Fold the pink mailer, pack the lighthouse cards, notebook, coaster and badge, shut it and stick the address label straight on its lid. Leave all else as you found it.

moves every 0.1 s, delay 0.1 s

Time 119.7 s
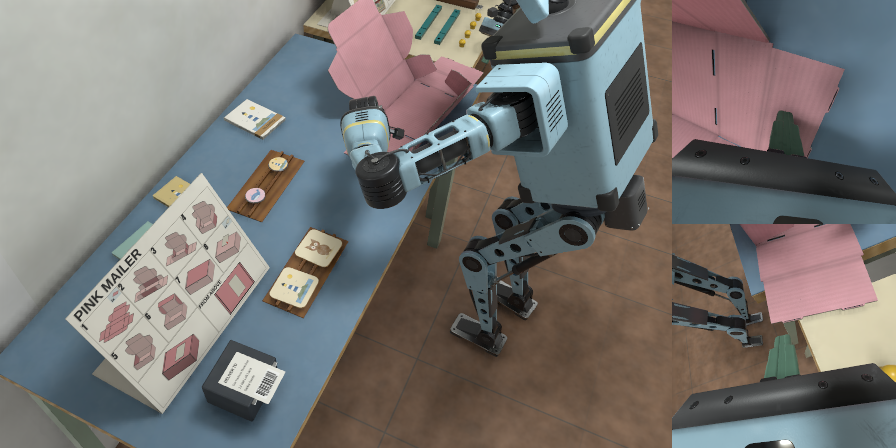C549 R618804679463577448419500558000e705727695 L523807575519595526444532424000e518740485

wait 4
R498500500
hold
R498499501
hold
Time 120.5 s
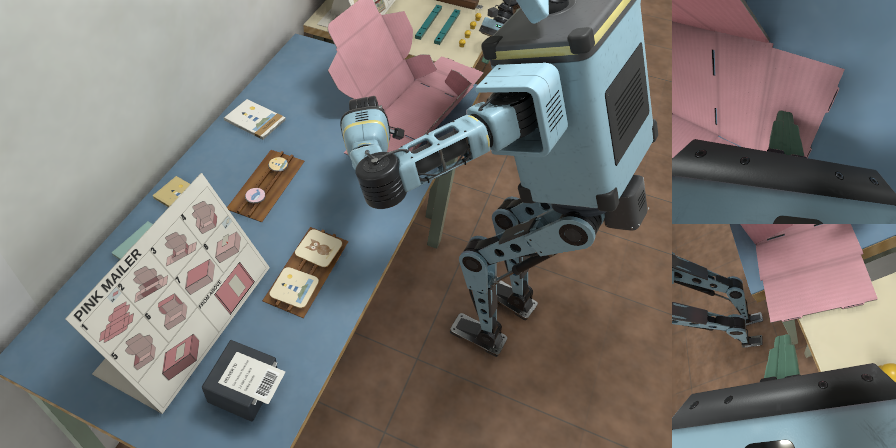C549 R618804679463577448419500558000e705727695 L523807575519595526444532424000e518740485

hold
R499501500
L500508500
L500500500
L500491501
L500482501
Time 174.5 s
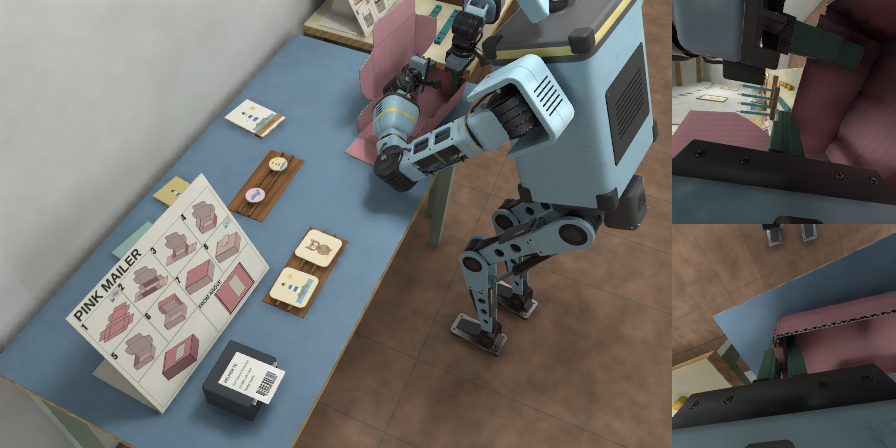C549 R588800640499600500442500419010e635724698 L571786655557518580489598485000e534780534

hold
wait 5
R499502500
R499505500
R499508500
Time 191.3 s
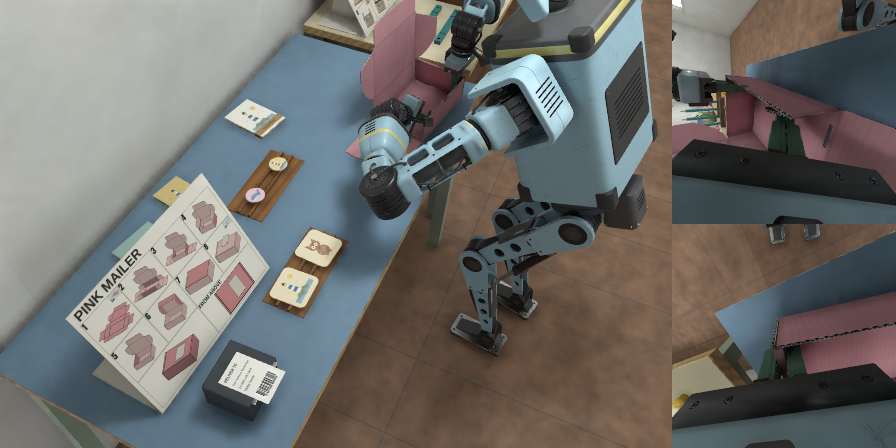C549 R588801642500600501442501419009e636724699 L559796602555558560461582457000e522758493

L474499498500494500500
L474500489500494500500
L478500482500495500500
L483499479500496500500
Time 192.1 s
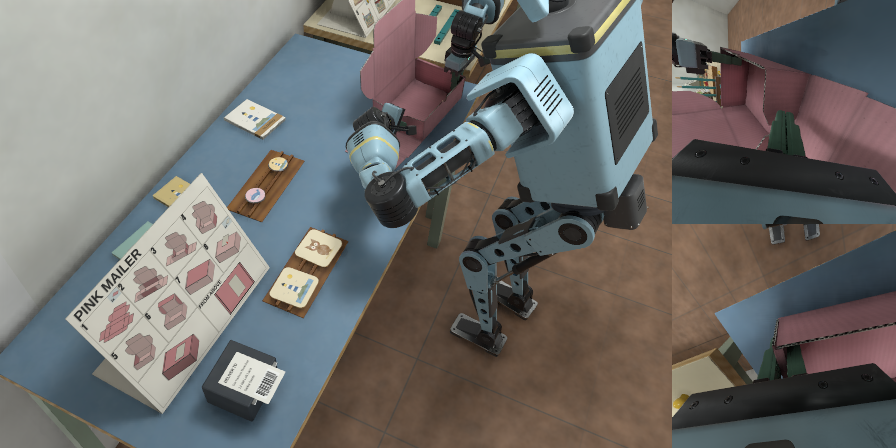C549 R588801642500600501442501419009e636724699 L542795592547559565465581452000e524750480

R500501500500500500500 L485490477495500503500
R500501500499500500500 L486490477495500503500
R500501501499500501500 L489491476494500504500
R500501501498500501500 L490492475493500504500
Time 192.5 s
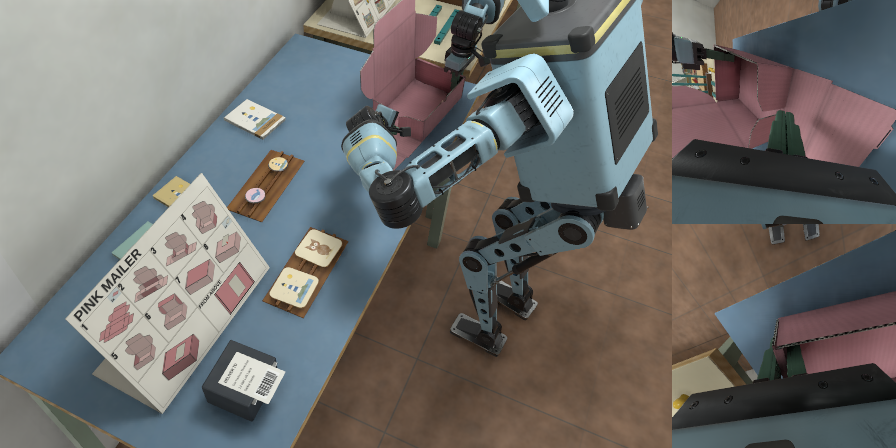C549 R588801642500600501442500419009e636724699 L536791582544566562462576447000e526742473

R500502501498500501500 L491492474493500504500
R501502500497500502500 L491493474493501504500
R501502501497500502500 L489495475493501505500
R501502501497500502500 L487498475493500505500
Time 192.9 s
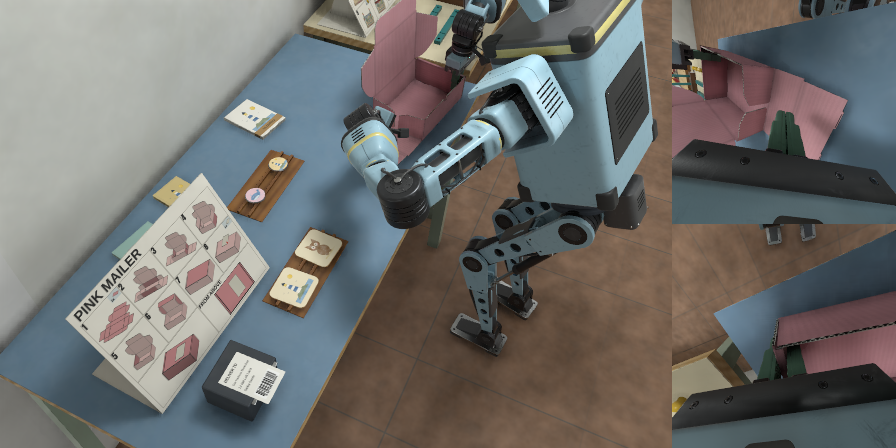C549 R588801643498600498442497419009e639725700 L532787571539574554457567440000e529735467

L485503474492500505500
R500502500498500501500 L483508475492500505500
R500502500498500501500 L487514482493500505500
R500502500498500501500 L493519490494500504500
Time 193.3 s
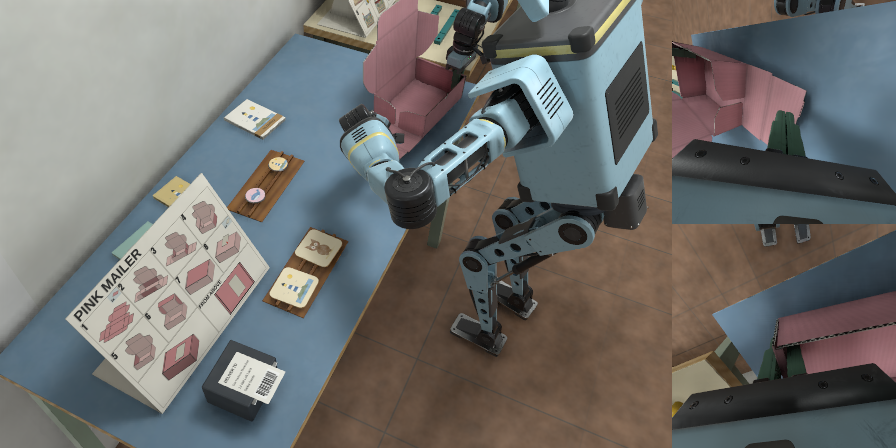C549 R588801643496600495442493419009e641725700 L525788560533582546452557433000e532730463

L498525496496500503500
L501527500498500502500
L501518501
L500507500
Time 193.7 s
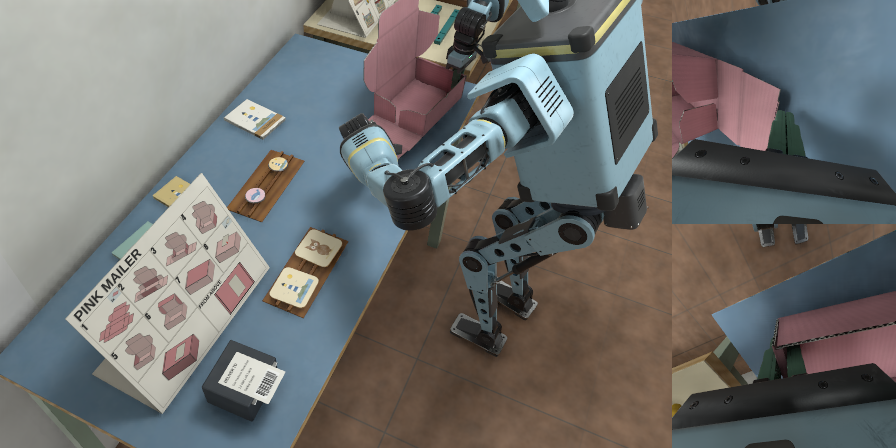C549 R588801643495600494442492419009e642725701 L524798557529587541449550430000e531732464

hold
hold
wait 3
L499499501
hold
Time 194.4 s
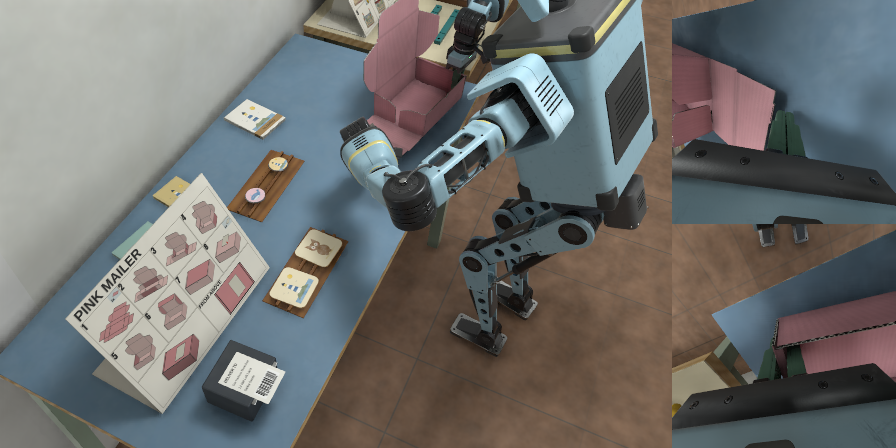C549 R588801643495600494442492419009e642725701 L524800557529587541449550430000e531733464

hold
L500500500
hold
L501504501
L502511503
L503515504
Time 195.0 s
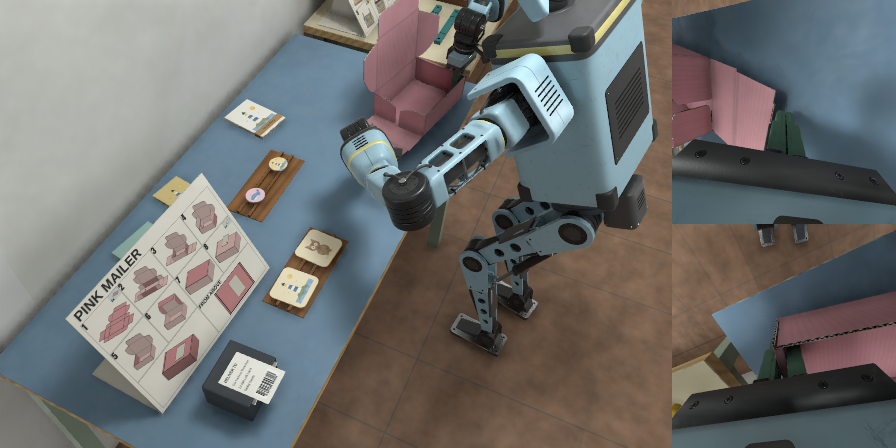C549 R588801643495600494442492419009e642725701 L524801558529587541449550430000e531733464

L503513505499501499500
L503507506
L504501508500500500500
R500502500500500500500 L504496507499500501500
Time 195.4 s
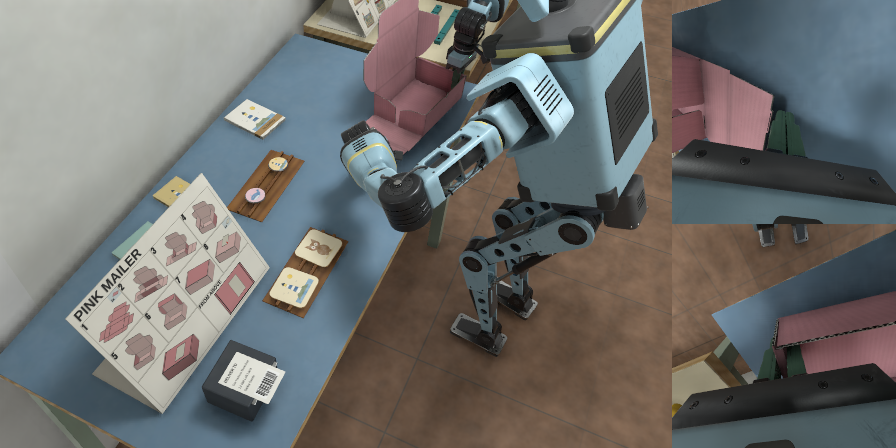C549 R588801643495600494442492419009e642725701 L525805560530587540449550430000e530737467

R500502500501500499500 L502492504496500503500e495498505
R500502500502500499500 L502490503494500505500
R499503499502500498500 L503489503493500505500
R499503499502500498500 L503489504493500505500
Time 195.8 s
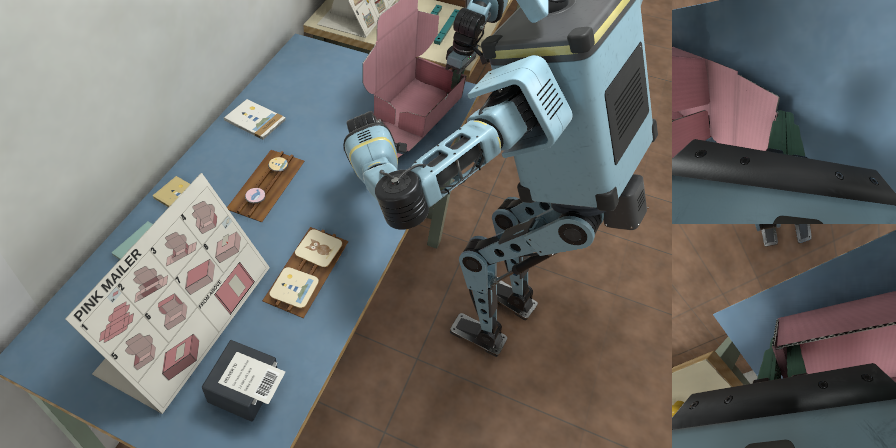C549 R588801643497600496442495419009e641725700 L526802561525591534447542427000e528737468

R499504499502500498500 L503490505493500505500
R499504499502500499500 L503491505493501504500
R499505499502500499500 L503490505494501504500
R499505499501500499500 L503490506494500504500
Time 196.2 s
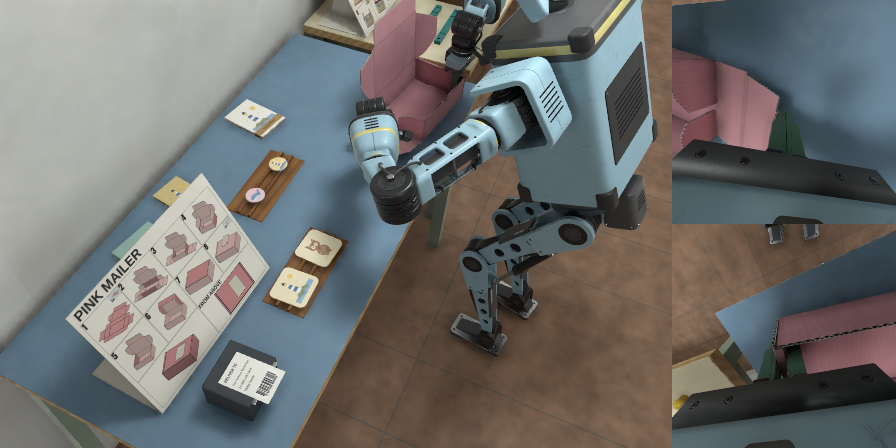C549 R588801643500600501442500419009e637725699 L527797563519595525444531423000e525738473

R499505499501500499500 L503490506495500504500
L503490506495500503500
L503491505494500503500
L504491506495500503500
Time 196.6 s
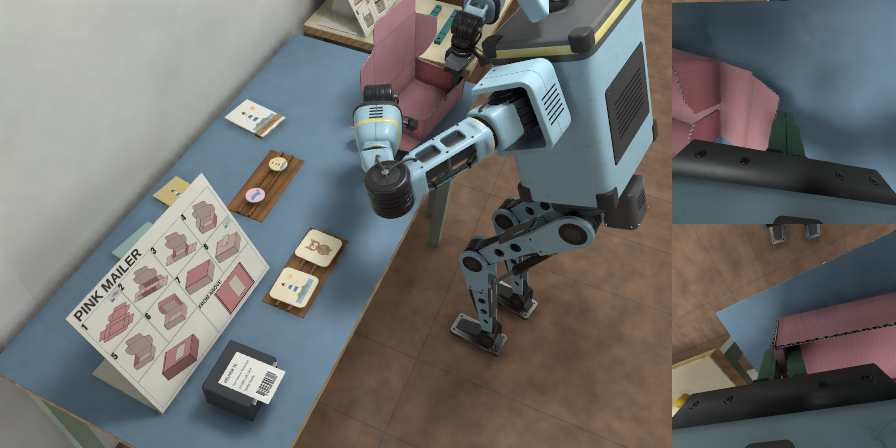C549 R588801642500600501442501419009e636725699 L528793565513598517443521421000e522739478

L505491506496501503500
L505492507497501502500
L505493508498500502500
L505493508498500502500
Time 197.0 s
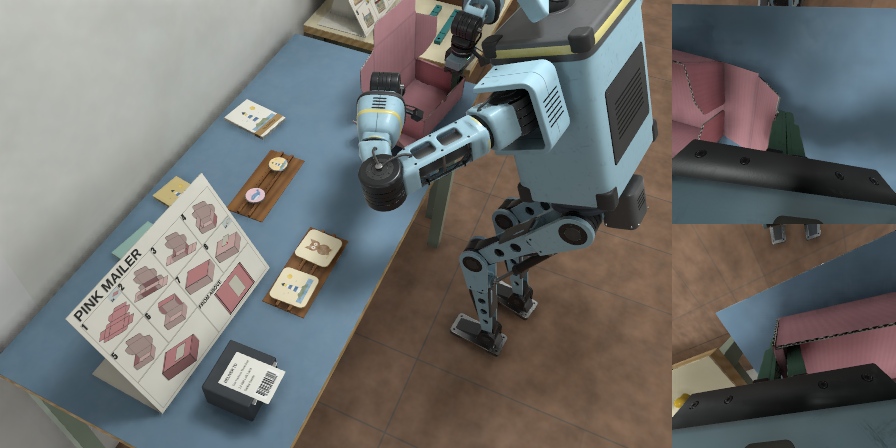C549 R588801642500600501442501419009e636725699 L530789567509599511442514420000e519740484

L506493509497500501500
L506493509497500501500
L506494510498500502500
L505496508
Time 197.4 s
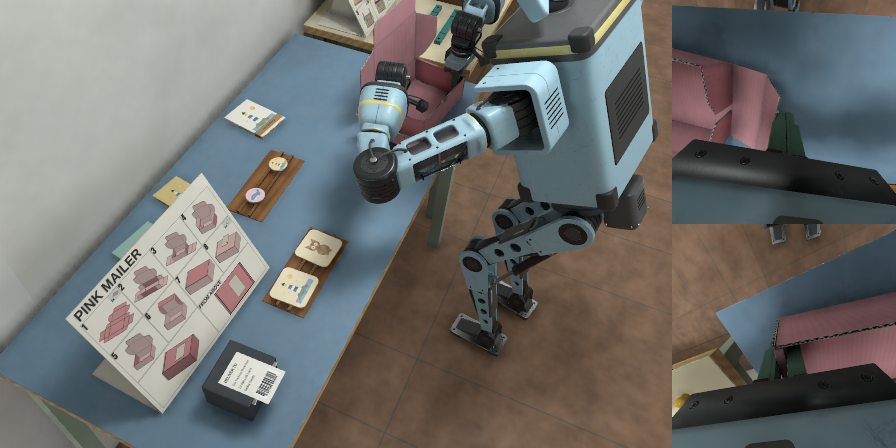C549 R588801642500600501442501419009e636725699 L533786571506600508442510419000e517741490

L503498504499501500500
L501500501
hold
L500501500500500500500
L502499503
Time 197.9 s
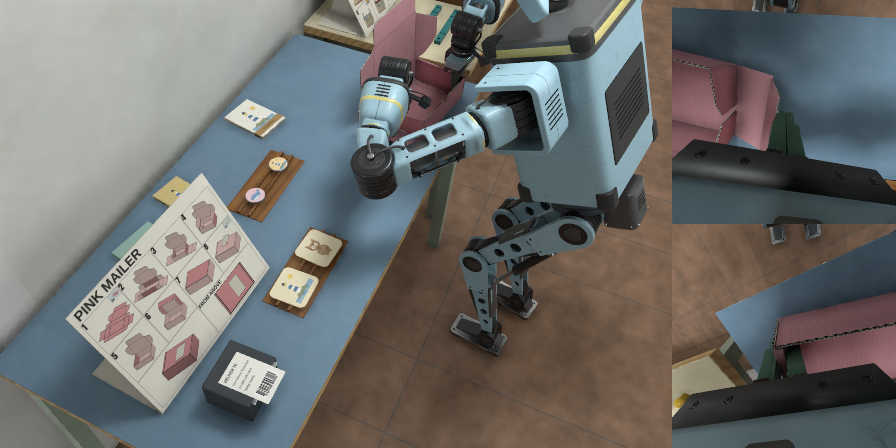C549 R588801642500600501442501419009e636725699 L534785572505600506441508419000e515742494

L505497508
L507494512501499499500
L508493513
L508493513501500500508
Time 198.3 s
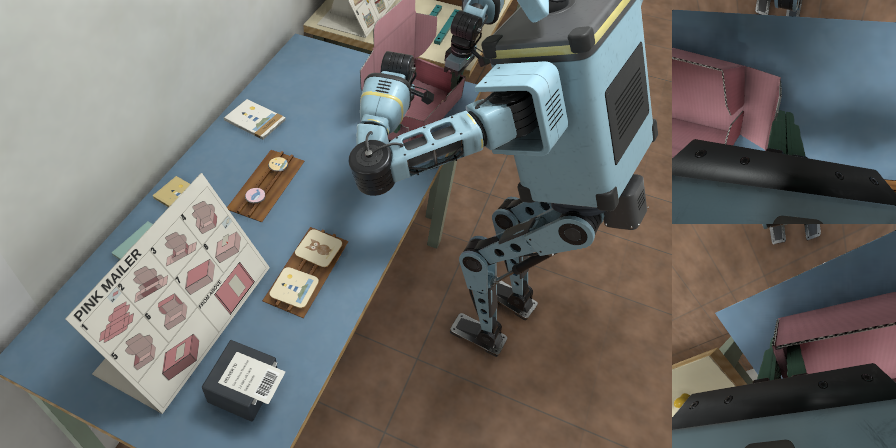C549 R588801642500600501442501419009e636725699 L536783575506600507442509419000e514742497

L508493512
L508494512501500500511
L508494512
L507494511500500499508
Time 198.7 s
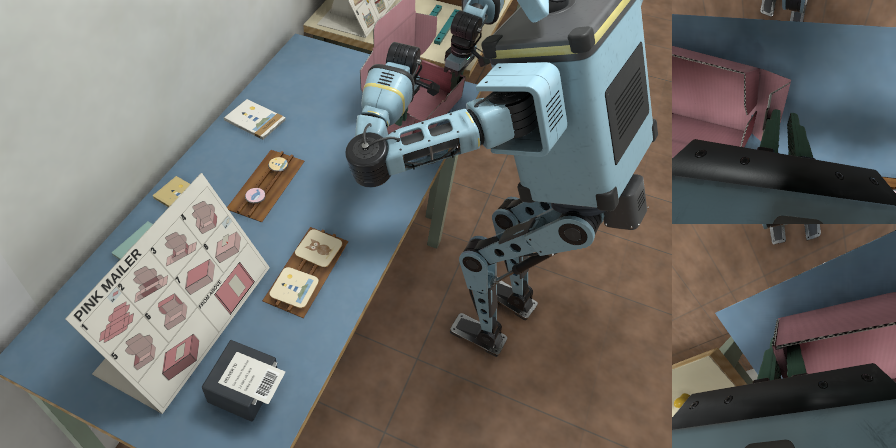C549 R588801642500600501442501419009e636725699 L540780581505600508442510419012e513743504

L507495510500500499500
L507496510501500499507e498497511
L507497511
L507499511501500500508
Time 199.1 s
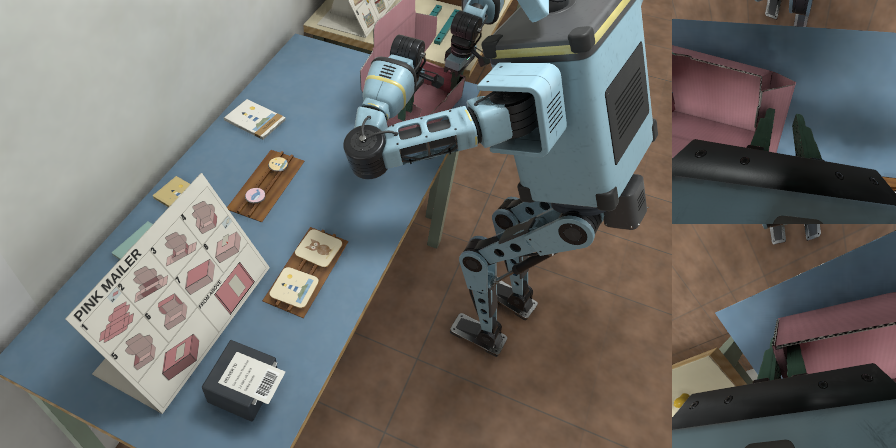C549 R588801642500600501442501419009e636725699 L543778585507599509442511419026e512742510

L506501511
L506502511501501499507
L507503511
L508505511500500499507
